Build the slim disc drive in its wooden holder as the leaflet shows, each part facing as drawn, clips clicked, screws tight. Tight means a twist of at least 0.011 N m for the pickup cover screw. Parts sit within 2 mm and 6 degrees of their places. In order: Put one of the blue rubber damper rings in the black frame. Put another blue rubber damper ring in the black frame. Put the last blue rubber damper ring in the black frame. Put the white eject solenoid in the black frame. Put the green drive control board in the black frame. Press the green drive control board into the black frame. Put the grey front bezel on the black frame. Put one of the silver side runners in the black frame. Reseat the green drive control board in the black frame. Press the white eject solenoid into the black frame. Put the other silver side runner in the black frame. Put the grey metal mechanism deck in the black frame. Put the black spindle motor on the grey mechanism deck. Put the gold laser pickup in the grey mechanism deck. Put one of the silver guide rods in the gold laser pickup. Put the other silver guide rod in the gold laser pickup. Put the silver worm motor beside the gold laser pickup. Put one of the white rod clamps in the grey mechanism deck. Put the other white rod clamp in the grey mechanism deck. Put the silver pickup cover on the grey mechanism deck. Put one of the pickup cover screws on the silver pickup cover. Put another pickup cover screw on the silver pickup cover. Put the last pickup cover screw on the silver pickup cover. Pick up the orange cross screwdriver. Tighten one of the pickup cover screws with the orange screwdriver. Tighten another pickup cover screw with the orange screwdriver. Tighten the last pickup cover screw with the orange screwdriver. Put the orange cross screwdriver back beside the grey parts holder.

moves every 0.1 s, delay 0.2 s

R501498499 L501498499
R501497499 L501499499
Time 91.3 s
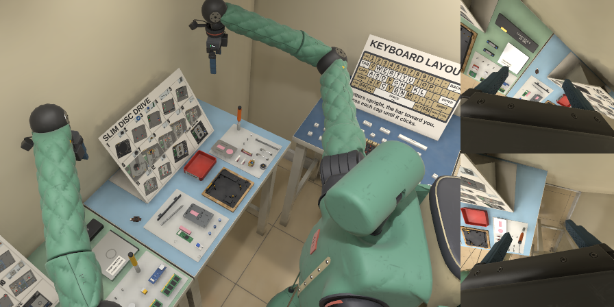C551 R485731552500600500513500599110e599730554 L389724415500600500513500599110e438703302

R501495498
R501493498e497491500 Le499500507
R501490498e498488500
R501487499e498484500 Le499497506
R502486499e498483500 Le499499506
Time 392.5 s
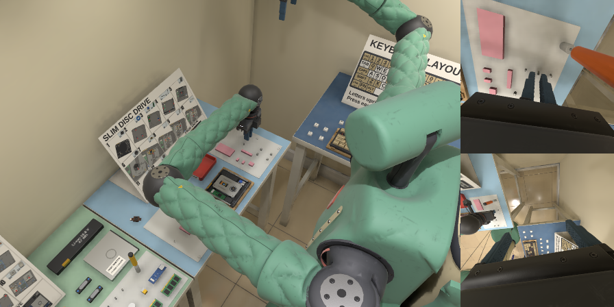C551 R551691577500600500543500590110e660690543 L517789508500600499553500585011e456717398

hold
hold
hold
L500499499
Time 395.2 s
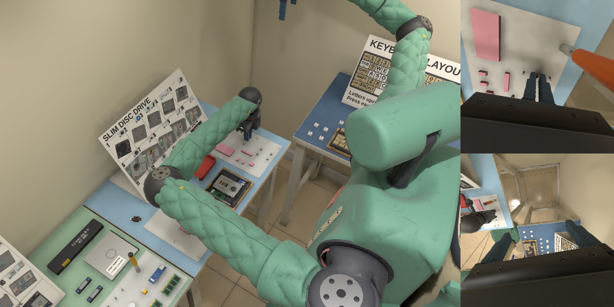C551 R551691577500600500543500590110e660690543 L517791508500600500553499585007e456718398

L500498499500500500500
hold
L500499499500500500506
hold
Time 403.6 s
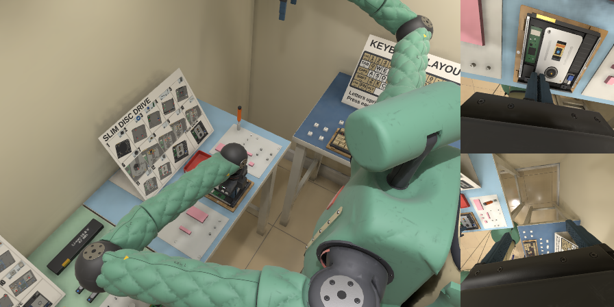C551 R551691577500600500543500590110e660690543 L502788439500600500553500585004e425716341

hold
L500499499
L500499500
hold
hold
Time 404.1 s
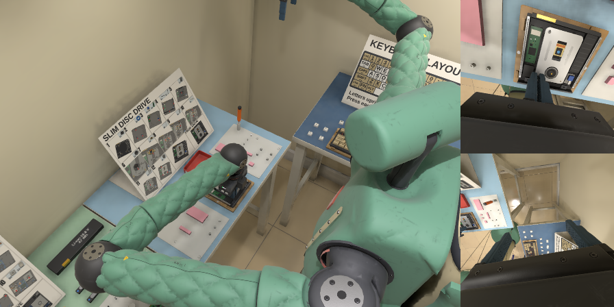C551 R551691577500600500543500590110e660690543 L502788439500600500553500585004e425716341

L500499499
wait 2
L500499499500500500514
L500499499500500500506
hold
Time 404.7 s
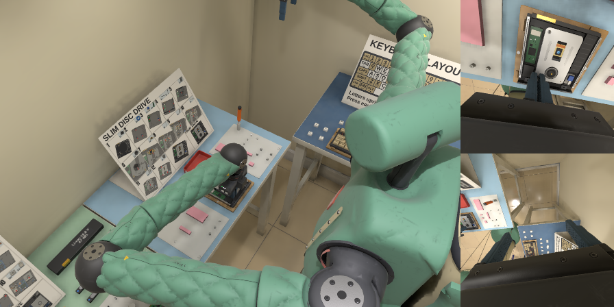C551 R551691577500600500543500590110e660690543 L502788439500600500553500585007e425716341

L500499499
hold
L501498499
L501497499
hold
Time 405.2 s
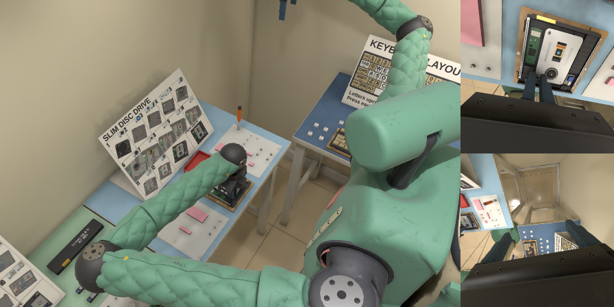C551 R551691577500600500543500590110e660690543 L502789439500600500553500585009e425716341

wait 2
L500497499
L501496500
L502493505
L504492509
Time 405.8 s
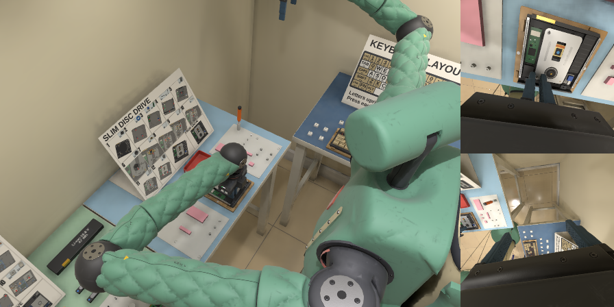C551 R551691577500600500543500590110e660690543 L502788440500600500553500585009e425715341

L503494507
hold
hold
hold
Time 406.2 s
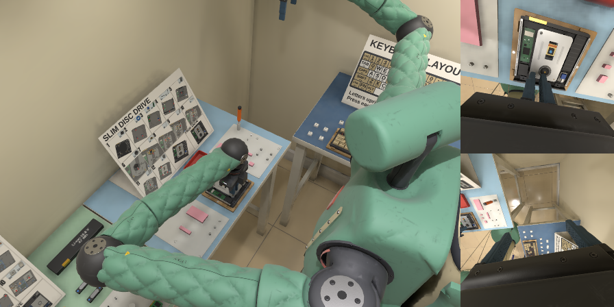C551 R551691577500600500543500590110e660690543 L503786443500600500553500585009e426714344

L504498512
L508497526
L511497536
L511498538
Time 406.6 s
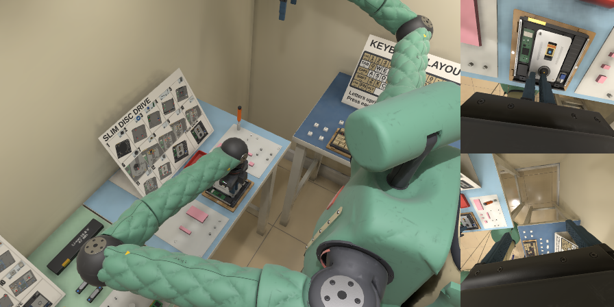C551 R551690577500600500543500590110e660690543 L503786446500600500553500585009e427715349

L511498538
L511497536
L512497537
L512498539
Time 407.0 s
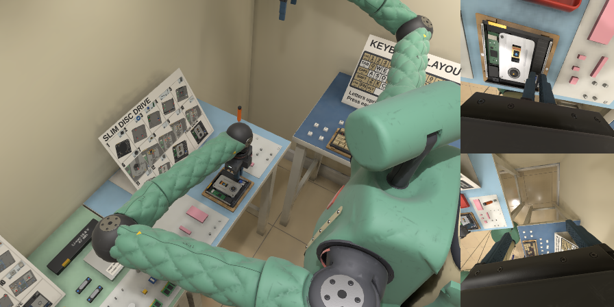C551 R551691577500600500543500590110e660690543 L508785462500600499553501585009e433715364

L511499541
L510499539
L510498538
L510497537
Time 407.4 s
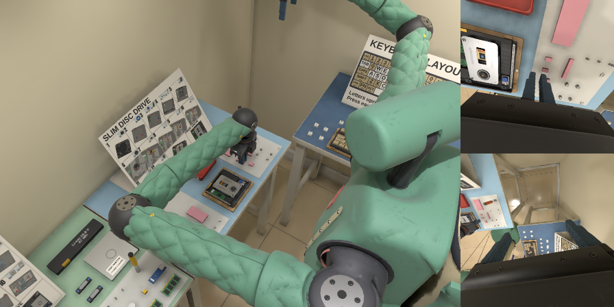C551 R551691577500600500543500590110e660690543 L512785479500600499553501585009e441715378

L510498536
L511499537
L511500538
L511500535
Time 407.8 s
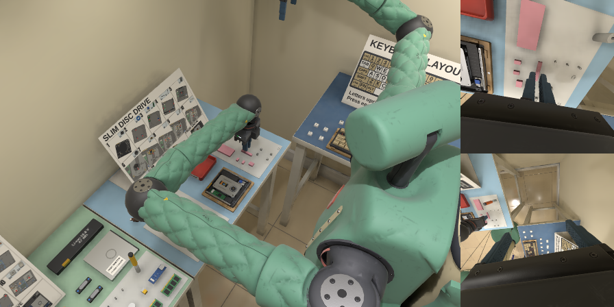C551 R551691577500600500543500590110e660690543 L516785495500600499553501585009e450715391

L510502530e526508526
L508504525
L504506517
L502507510
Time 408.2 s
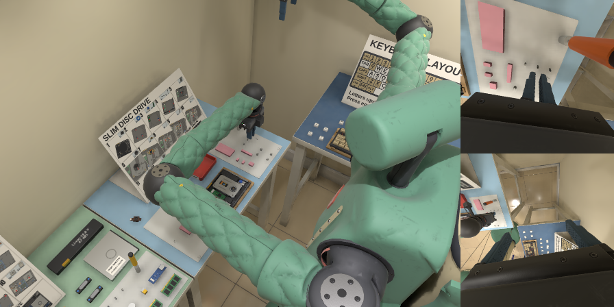C551 R551691577500600500543500590110e660690543 L520786510500600499553501585009e459717401

L501505504
L500503501
hold
hold
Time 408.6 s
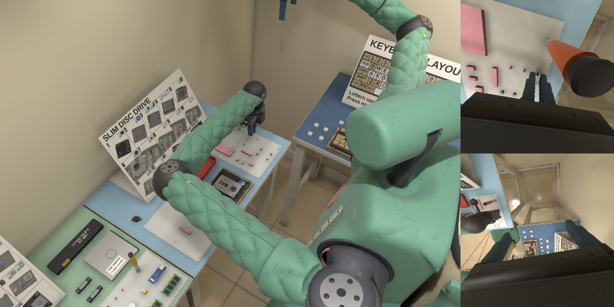C551 R551691577500600500543500590110e660690543 L521789514500600499553500585009e461718403

hold
hold
L500499498
L499500498
hold
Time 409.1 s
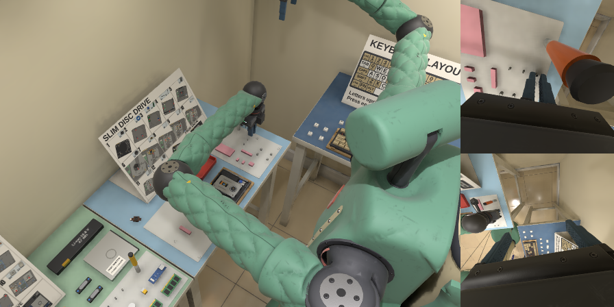C551 R551691577500600500543500590110e660690543 L521790514500600500553500585009e461718403

L500500499
hold
hold
hold
